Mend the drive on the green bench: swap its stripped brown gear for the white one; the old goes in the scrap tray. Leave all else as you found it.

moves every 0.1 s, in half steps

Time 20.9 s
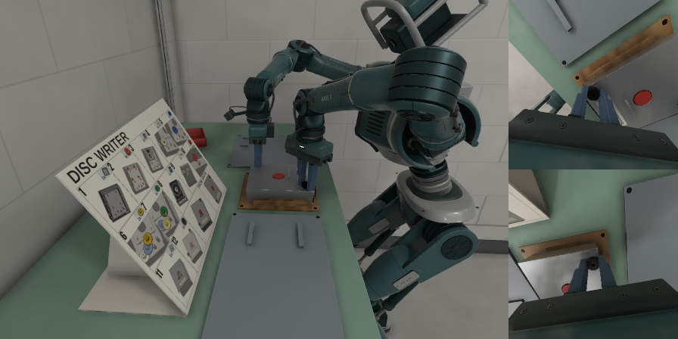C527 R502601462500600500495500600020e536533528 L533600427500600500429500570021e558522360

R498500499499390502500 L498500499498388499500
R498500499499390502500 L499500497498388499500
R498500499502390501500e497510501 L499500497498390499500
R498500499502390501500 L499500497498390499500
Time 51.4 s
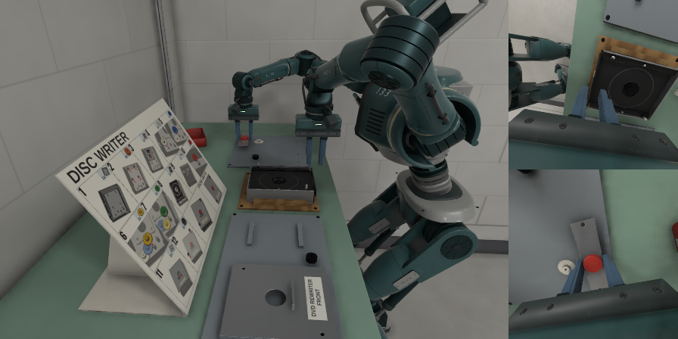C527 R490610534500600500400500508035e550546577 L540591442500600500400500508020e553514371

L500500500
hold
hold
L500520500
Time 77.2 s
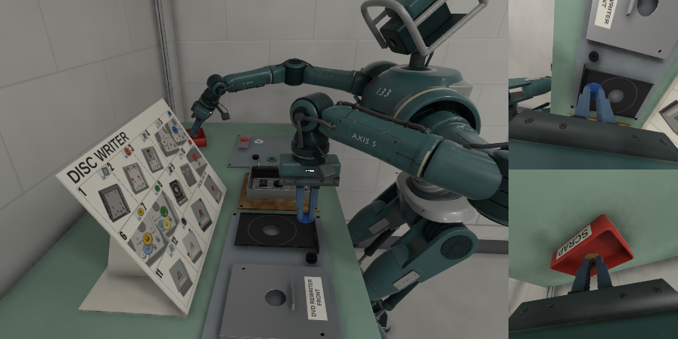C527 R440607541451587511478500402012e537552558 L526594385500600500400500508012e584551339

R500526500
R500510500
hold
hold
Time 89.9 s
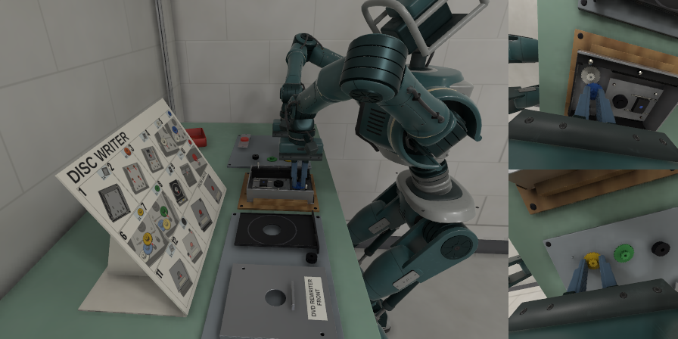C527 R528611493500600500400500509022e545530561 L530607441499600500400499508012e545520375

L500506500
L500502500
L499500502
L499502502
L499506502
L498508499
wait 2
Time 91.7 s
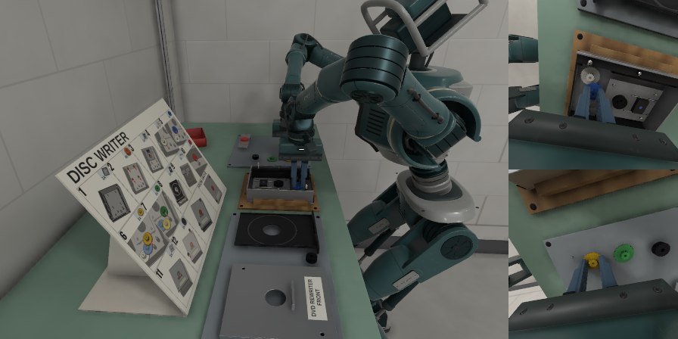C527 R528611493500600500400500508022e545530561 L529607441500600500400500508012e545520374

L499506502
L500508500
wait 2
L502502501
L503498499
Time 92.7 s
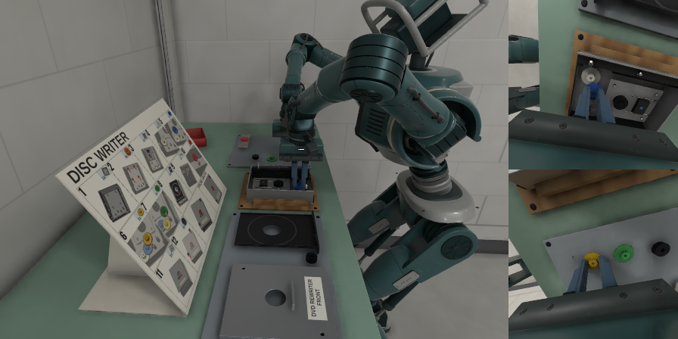C527 R528611493500600500400500508022e545530561 L530607441500600499400500508012e545520375

L498502504
L496498503
L496502505
L496508503
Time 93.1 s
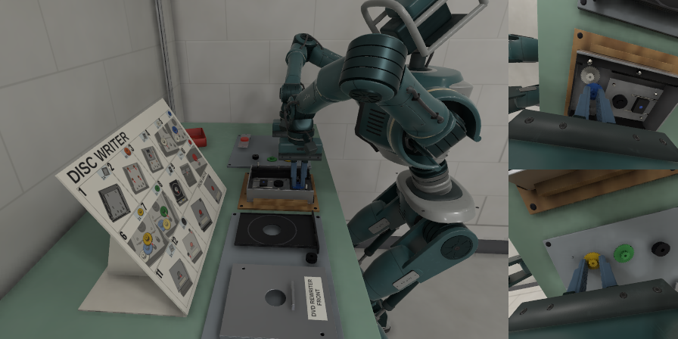C527 R528611493500600500400500508022e545530561 L529607441500600500400500508012e545520375

hold
hold
L498502499
L498498499e500506491
L501496498
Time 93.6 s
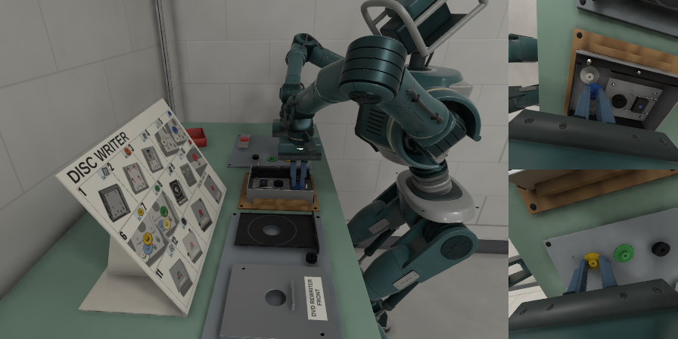C527 R528611493500600500400500509022e545530561 L529607441500600500400500508012e545520374

L506498496
L504506497
L501510498
L500508500
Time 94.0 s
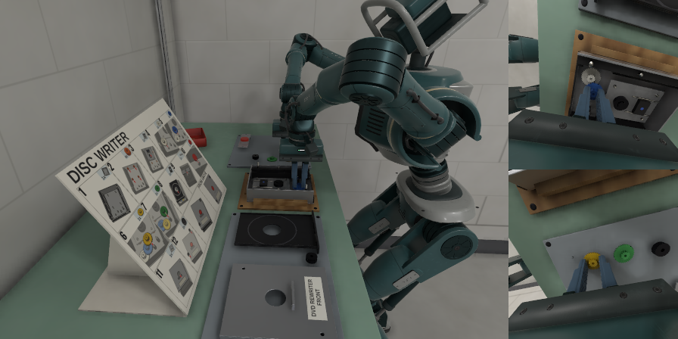C527 R528611493500600500400500509022e545530561 L530608441500600500400500508012e545521374

hold
hold
hold
L500506500
L500512500
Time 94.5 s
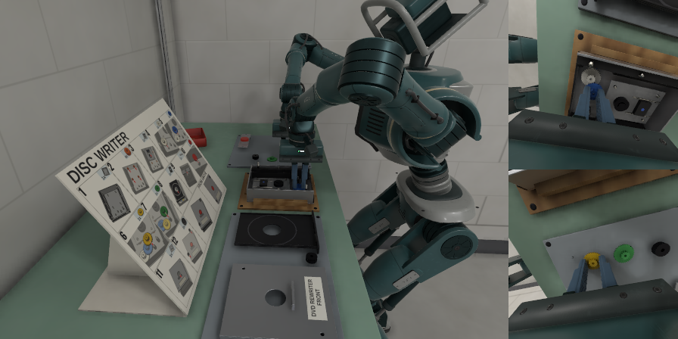C527 R528611493500600500400500509022e545530561 L530609441500600500400500508012e545521374

hold
hold
hold
R500504500500498500485 L500502500500500500510
hold
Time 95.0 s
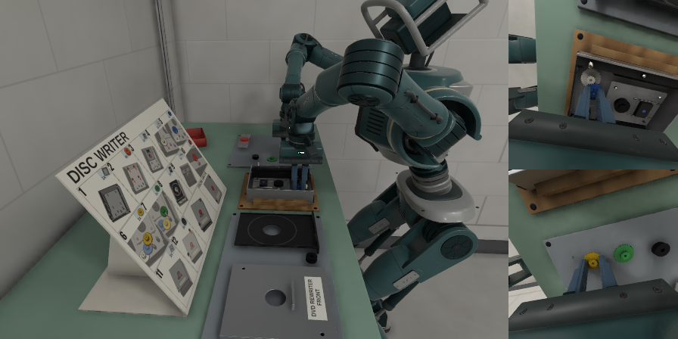C527 R528611493500600500400500508021e545530561 L530609441500600500400500508013e544521374

hold
hold
hold
hold
R500492500 L500490500
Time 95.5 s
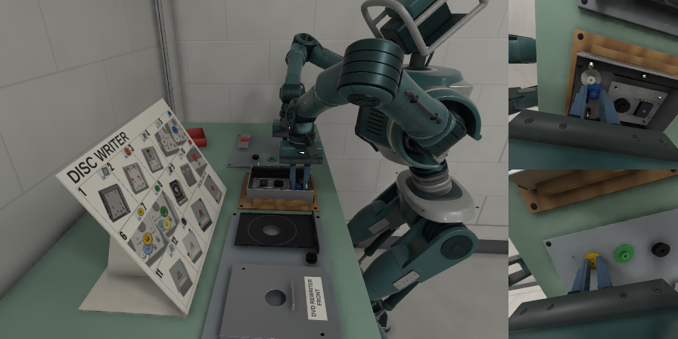C527 R528611493500600500400500508012e545530561 L530609441500600500400500508022e544521374

R500472500 L500472500
R500446500 L499450497
R498428499 L500436491
R501430483 L501440470500500500497
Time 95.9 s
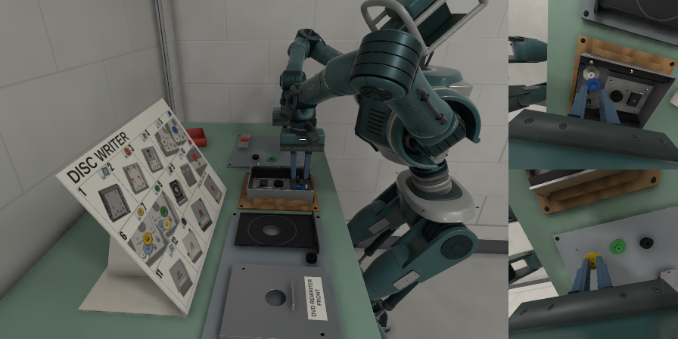C527 R528599493500600499400500508012e547526562 L530598439500600500400500508022e549518372

R504448458e500468462 L504462440
R510472427 L506486412
R510488403 L506498397
R512496391 L508502393e576570414
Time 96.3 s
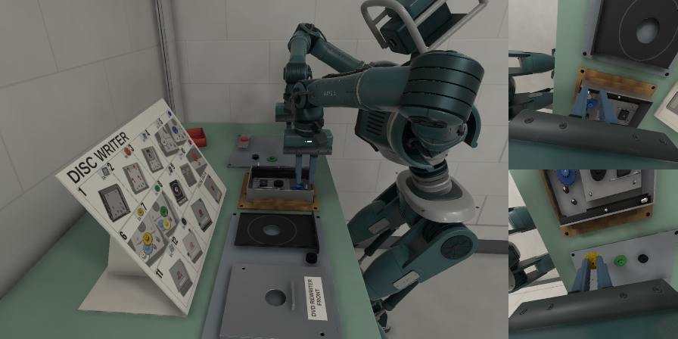C527 R529594476500600500400500508012e545521550 L531595420500600500400500508019e562524356

R512500389500500500500 L508502393
R514500390 L508502393
R514498396 L507502400
R511498410 L507502415
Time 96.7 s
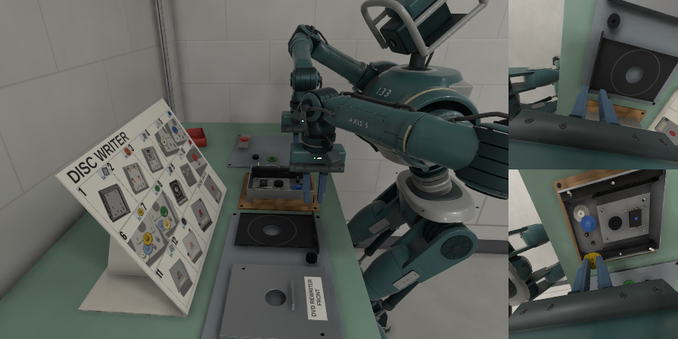C527 R532593454500600501400500508012e541522528 L532595399500600501400500508019e578543341

R506500436 L505502438
R503500461 L502502463
hold
R501500498 L499500497
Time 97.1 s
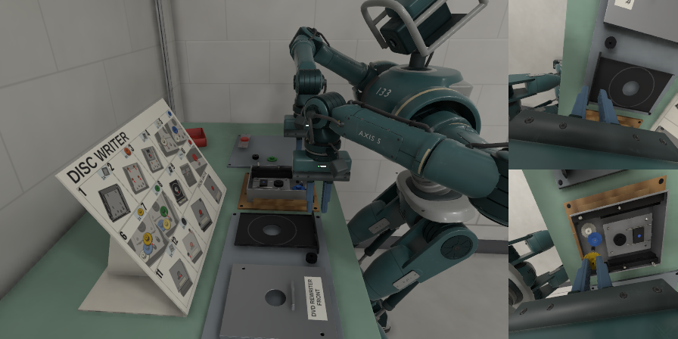C527 R532593447500600500400500508012e541523519 L533595392500600500400500508019e584552338

hold
hold
hold
R500518500e500500496
R500538500
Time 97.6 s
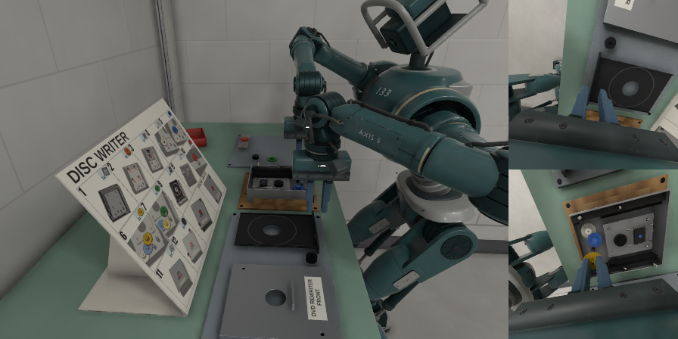C527 R532596447500600500400500508012e541523519 L533595392500600500400500508019e584551338

R500552500
R499554502
R500544500
R502532501
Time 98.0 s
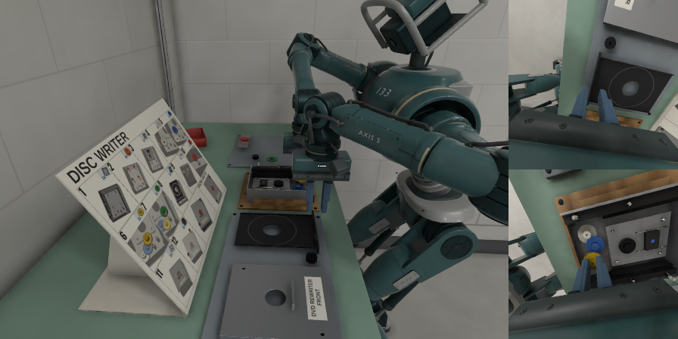C527 R532606447500600500400500508012e539527517 L533595392500600500400500508019e584551338

R500522500
R499518502
R500512500
hold
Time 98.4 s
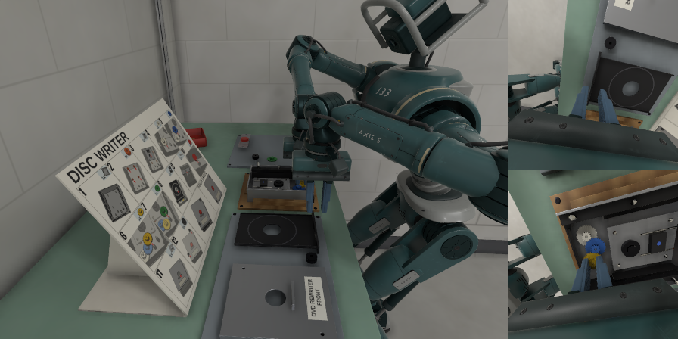C527 R532609447500600500400500508012e538529517 L533595392500600500400500508019e584551338

hold
R500504500500500500510
hold
hold
hold
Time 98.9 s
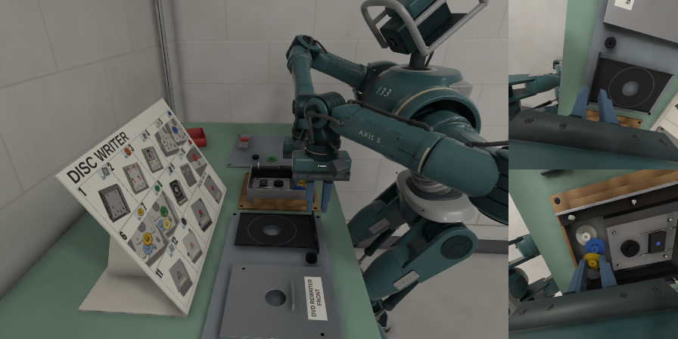C527 R532609447500600500400500508022e538529517 L533595392500600500400500508019e584551338

R502492501
R502472501
R498450504
R495438511
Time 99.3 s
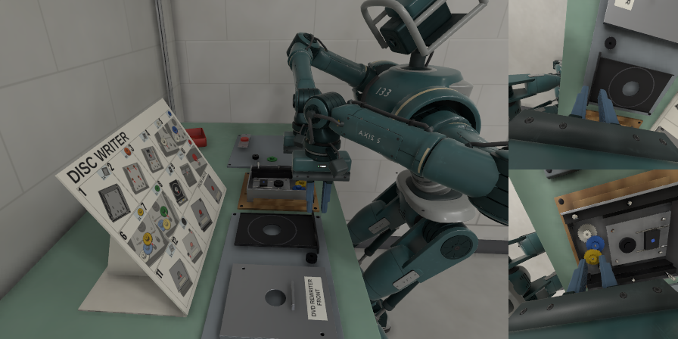C527 R532603447500600500400500508022e539526518 L533595392500600500400500508019e584551338

R485446533
R472472564
R463494589
R459504598e504500586
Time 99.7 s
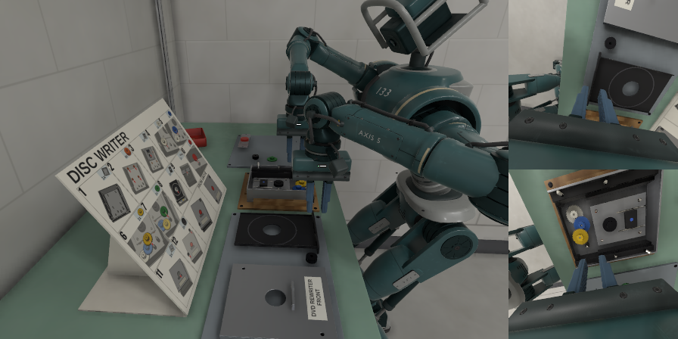C527 R527596459500600500400500508022e540523531 L533595392500600500400500508019e584551338

R458506599e508502586
R458508599
R458508599
R459508596
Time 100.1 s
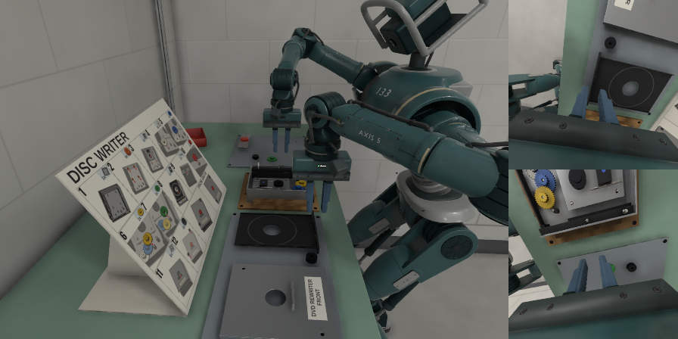C527 R519598480500600500400500508022e542525549 L533595392500600500400500508019e584551338

R464506581
R475504557
R487502532
R494502513
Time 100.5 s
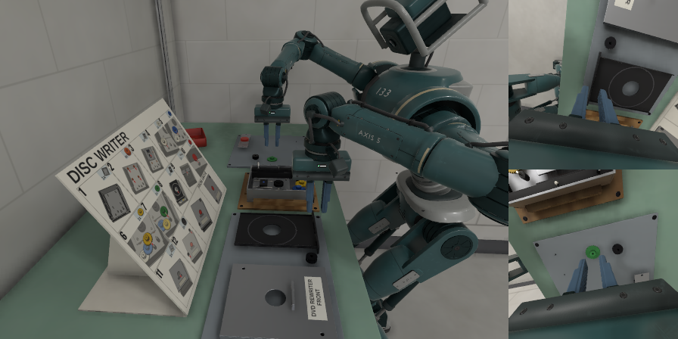C527 R514599493500600500400500508022e545527559 L533595392500600500400500508019e584551338

R498500504
hold
hold
hold
R501514498
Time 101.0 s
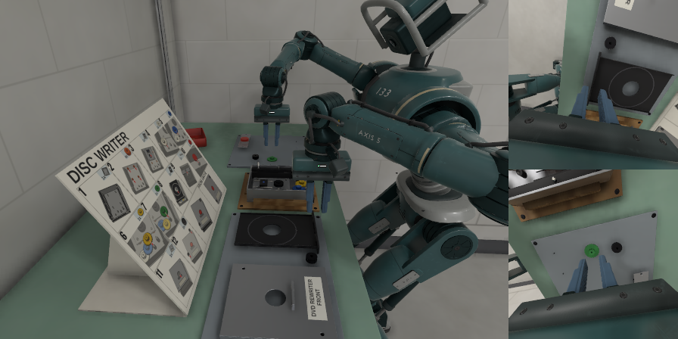C527 R514599494500600500400500508022e545528559 L533595392500600500400500508019e584551338

R503528499
R502540501e493510497
R502542501
R502536501
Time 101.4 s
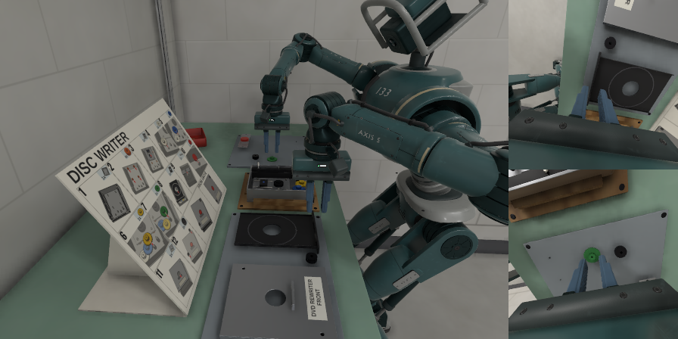C527 R514605494500600500400500508022e544530559 L533595392500600500400500508019e584551338

R503528499
R500522500
R500518500
R500510500
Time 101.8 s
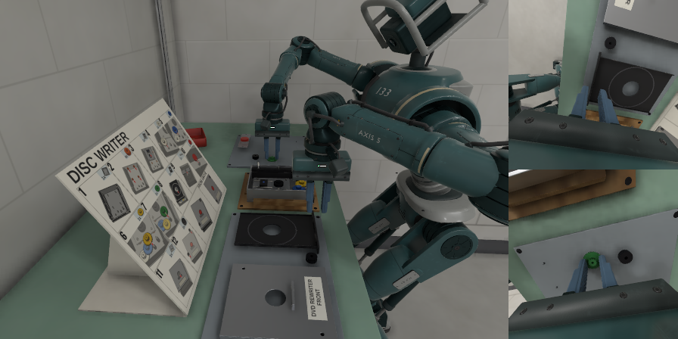C527 R514611494500600500400500508022e543532559 L533595392500600500400500508019e584551338

R500504500
hold
hold
R500504500500500500485
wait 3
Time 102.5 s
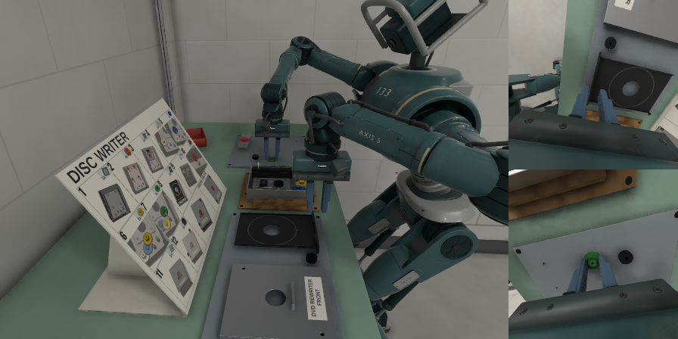C527 R514611494500600500400500508018e543532559 L533595392500600500400500508019e584551338

R500504500
L498500499
R500492500
R500474500
